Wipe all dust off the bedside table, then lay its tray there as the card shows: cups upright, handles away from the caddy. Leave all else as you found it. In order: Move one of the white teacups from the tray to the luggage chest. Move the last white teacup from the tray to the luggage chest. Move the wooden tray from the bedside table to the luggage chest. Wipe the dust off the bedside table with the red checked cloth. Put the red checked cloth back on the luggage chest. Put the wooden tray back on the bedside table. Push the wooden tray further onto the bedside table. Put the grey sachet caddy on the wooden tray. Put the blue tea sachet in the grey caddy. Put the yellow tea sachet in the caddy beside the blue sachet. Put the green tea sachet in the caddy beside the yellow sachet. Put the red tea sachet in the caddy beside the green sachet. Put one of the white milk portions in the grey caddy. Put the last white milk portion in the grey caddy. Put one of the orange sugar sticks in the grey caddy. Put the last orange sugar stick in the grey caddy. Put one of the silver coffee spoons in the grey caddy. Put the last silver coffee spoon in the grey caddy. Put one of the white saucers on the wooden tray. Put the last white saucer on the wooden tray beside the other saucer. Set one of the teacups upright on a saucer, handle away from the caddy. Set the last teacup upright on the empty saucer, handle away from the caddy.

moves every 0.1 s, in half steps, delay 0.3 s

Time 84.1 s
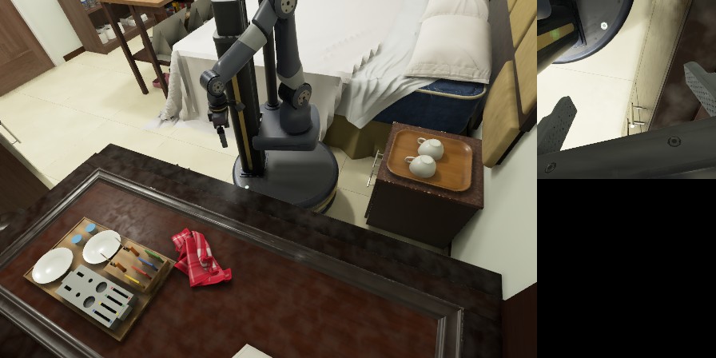C549 R440684463500600500504500400110e499580505

hold
B497495500
B491484500
R500500497 B483472500
B480466500
B481469500
B488480500
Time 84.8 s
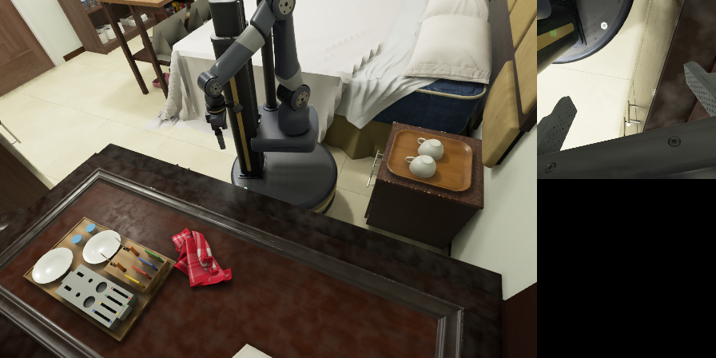C549 R437684459500600500504500400110e497580502

hold
hold
hold
hold
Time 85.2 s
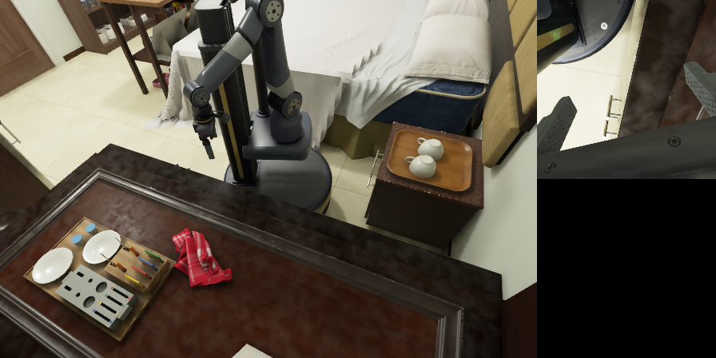C549 R429684449500600500504500400110e488580490

hold
R516500492500502500500
R536502482500504500500
R559506472501506498500
R579510464500508497500
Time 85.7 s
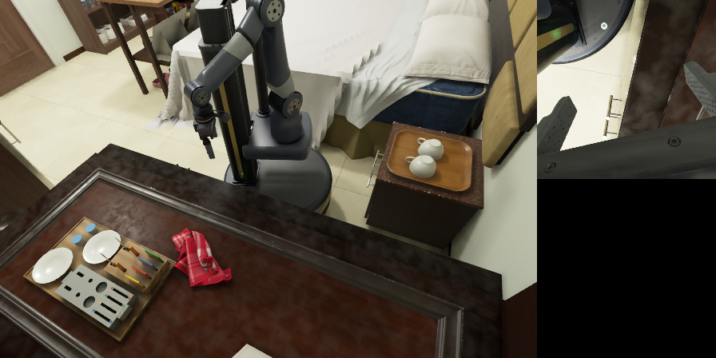C549 R429684449500600500504500400110e488580490

R602510454500510497500
R617508447500512497500
R624510448498514496500
R627510450498514496500
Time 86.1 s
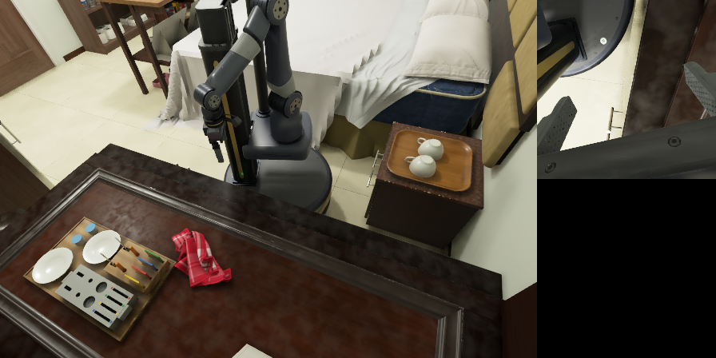C549 R444685442501600500499500400110e494580492

R625512456499514494500
R628514459499514494500
R630514463499514494500
R635512466498516496500
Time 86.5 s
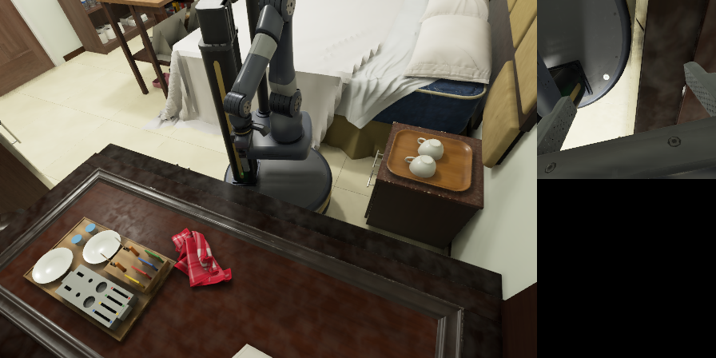C549 R471687432503600500489500401110e498579494

R634512471496516495500
R635514476498516493500
R636516482499516494500
R637516487499516494460
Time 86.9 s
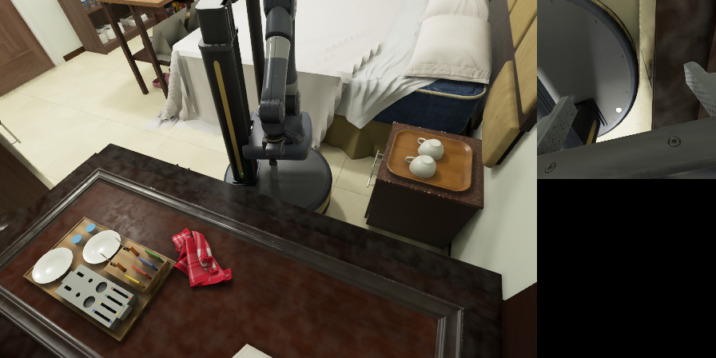C549 R495690425504600499479500402110e500579492

R636516492498516493500
R638514496498518493500
R635514503498518493500
R630516513498518493500
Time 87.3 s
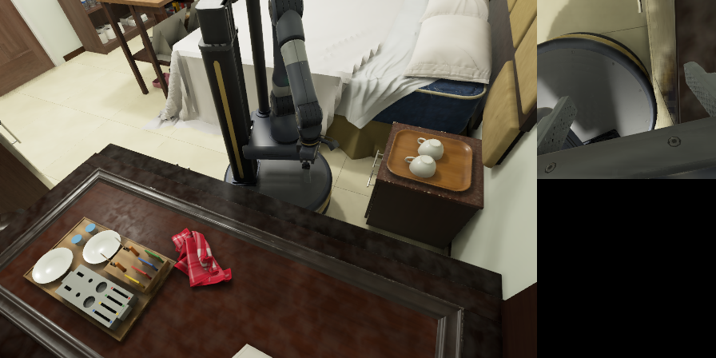C549 R524693422507600498468500405106e504580485

R632516521498518493500
R633516529499518494500
R630516537499518494500
R629516544496518495500
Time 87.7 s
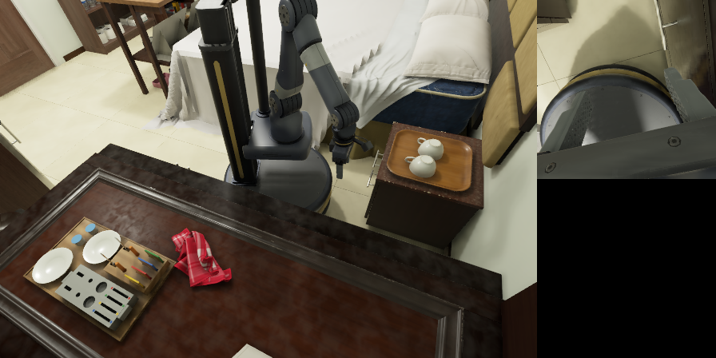C549 R553697423510599495456499410070e513582479

R627516550496518495500
R621516555499518494500
R619516564499518494500
R613516572496518495500
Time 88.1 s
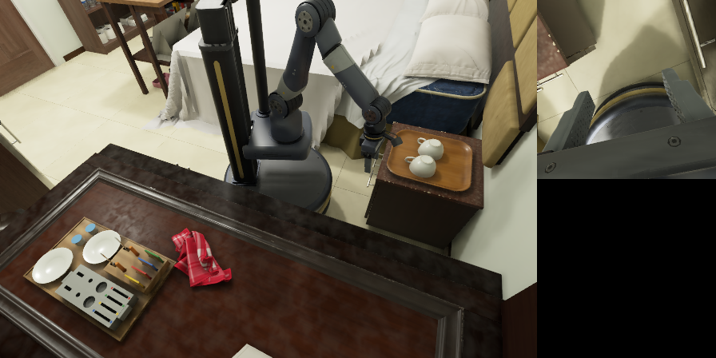C549 R581700431511599491444499417070e526586477

R608518579496518495500
R602518584498516496500
R600518590498516496500
R599516594498516496500
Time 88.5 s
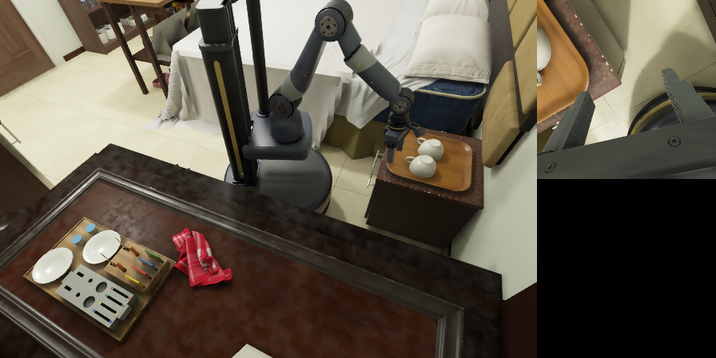C549 R609704447513598487432499427070e544592481

R590514597498516496500
R581512598498516496500
R579512602498516496500
R579514604498514496500
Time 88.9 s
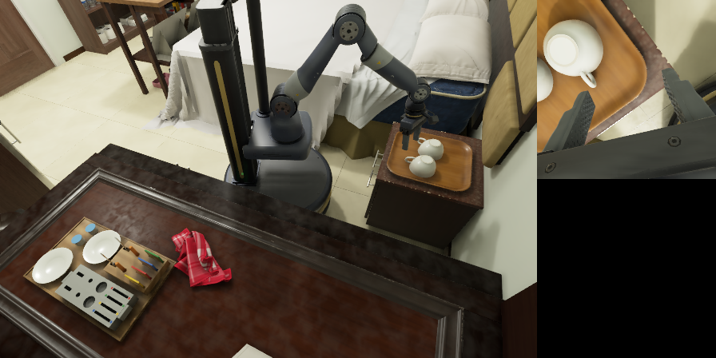C549 R627708465513598484424499435070e555598488

R575514606497514498500
R569512604497514498500
R556510592500512497500
R543510580500508497500
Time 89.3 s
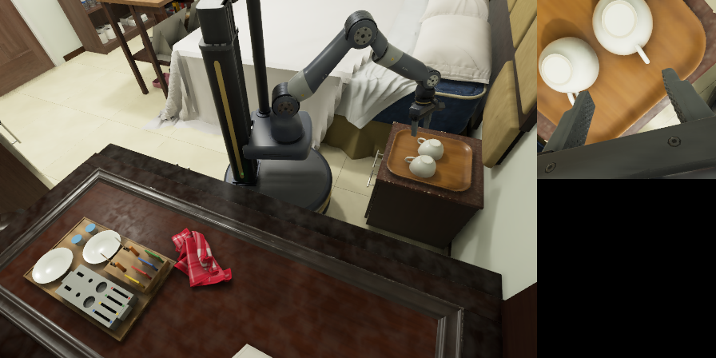C549 R645711487513597481417500444070e567607499

R531506558500506497500
R522502541
R510498520
R501498506500500500500
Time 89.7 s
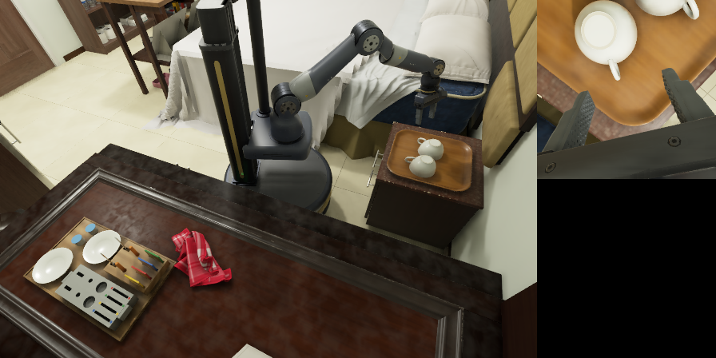C549 R657714507512597478412500452070e575619510

hold
hold
hold
hold
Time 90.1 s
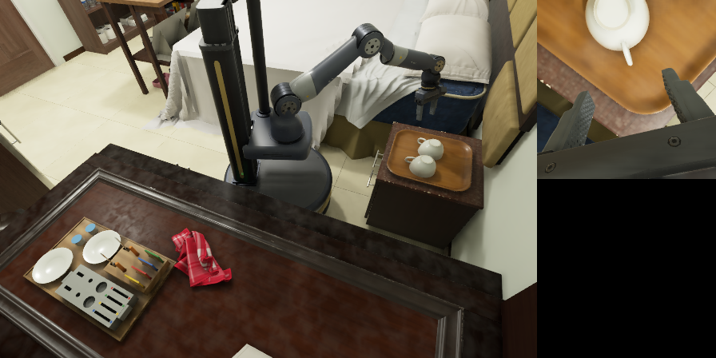C549 R660714513512597477412500453070e577622513

hold
R498496499
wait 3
R498502499
R498516499e500518500
R498534499e500536500
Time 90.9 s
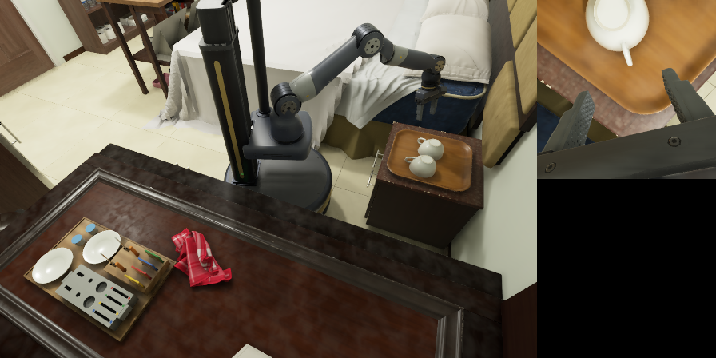C549 R660714513512597477412500453070e577622513

R498546499e502546501
R500546500e502544501
R500544500e502542501
R498534499e500538500
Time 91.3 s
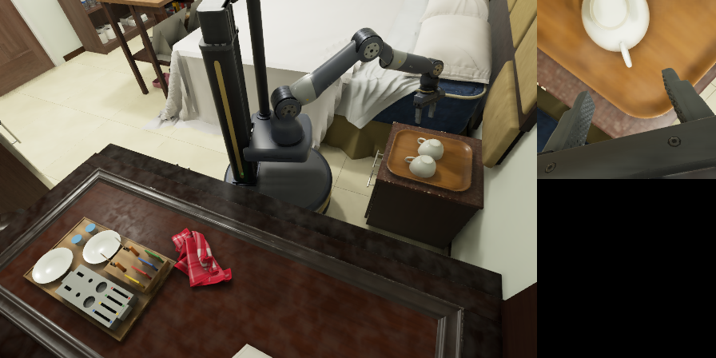C549 R660719513512597477412500453070e577626513

R498522499e496532499
hold
hold
hold
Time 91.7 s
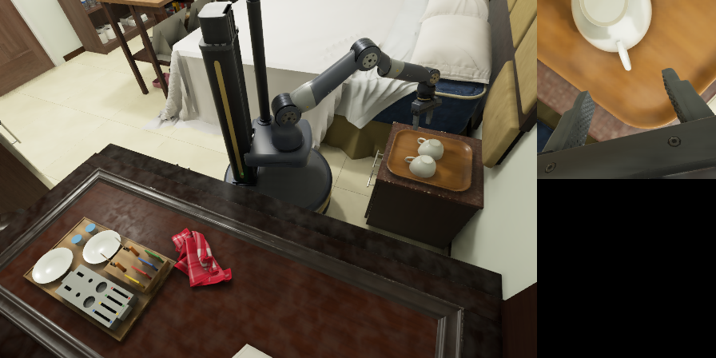C549 R660728513512597477412500453070e577635513

hold
hold
R501512496500500500460
R502526491500500500460
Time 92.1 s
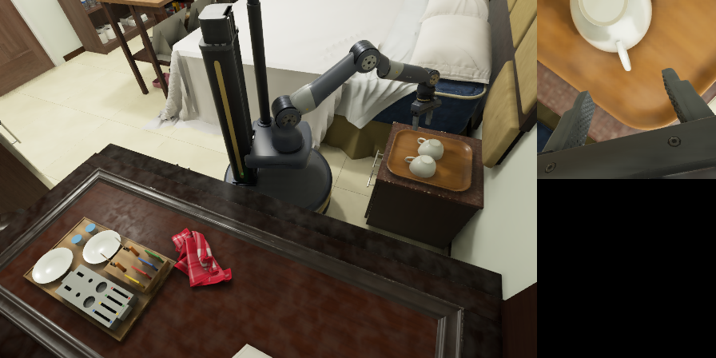C549 R660729513512597477412500453070e577637513

R504544488500500500460
R504554485
R504558485
R505550486
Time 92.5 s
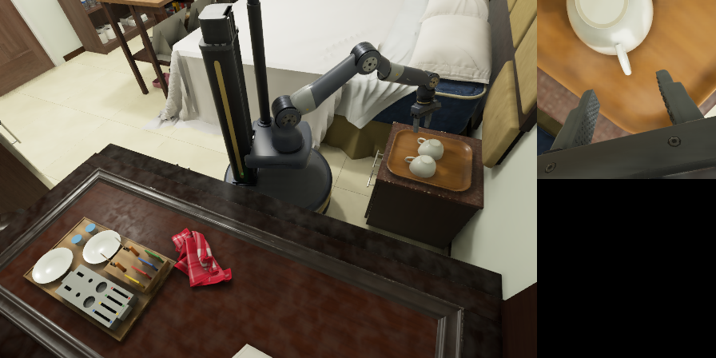C549 R661734511512597477412500453050e579640512

R506540489
R504530491
R502516494
R500506497500500500471
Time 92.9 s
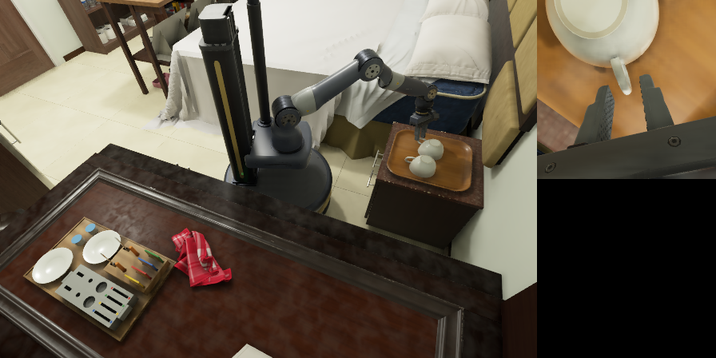C549 R662745509512597477412500453028e582645511

hold
R498502499
R500500500
hold
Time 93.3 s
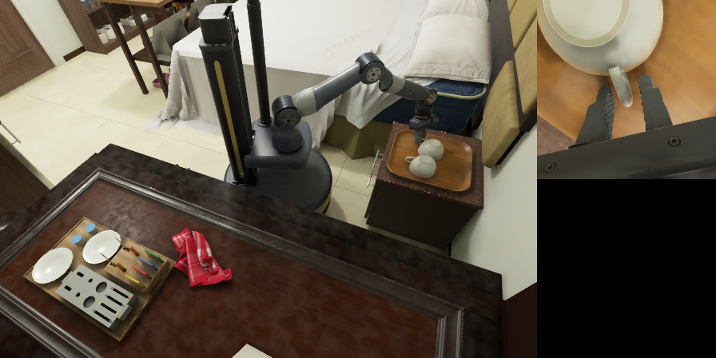C549 R662748508512597477412499453022e583648511

hold
R498496499
R498484499
R500468500
R500446500
